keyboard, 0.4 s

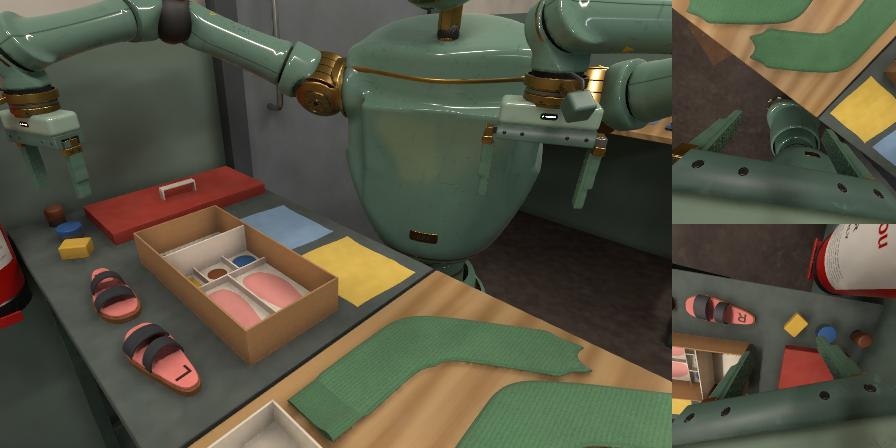R -447 270 635, 0 100 0, -92 0 39, 87. L 263 231 525, 0 100 0, -93 0 36, 110. Base. Camera 414, 0 47 88, 100 0 0

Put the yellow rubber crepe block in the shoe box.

R> a9 f27 w6 q14 x12
